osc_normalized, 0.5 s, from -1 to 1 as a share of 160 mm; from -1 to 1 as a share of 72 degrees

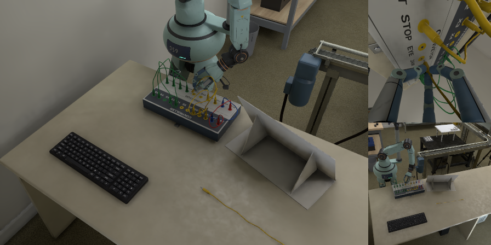R 262 219 98, 56 -53 -64, 59 -28 76, 6, tips 0 -16 147, 10 2 143, -7 1 142. Base. Camera 1338 882 1147, -58 -39 -71, -56 83 0

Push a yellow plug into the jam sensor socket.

[-0.001, 0.000, -0.045, 0.000, 0.000, 0.000, 1.00, 0.000, 0.000, 0.000, 0.000, 0.000, 0.000, 0.000, 0.000, 0.000, 0.000, 0.000, 0.000]
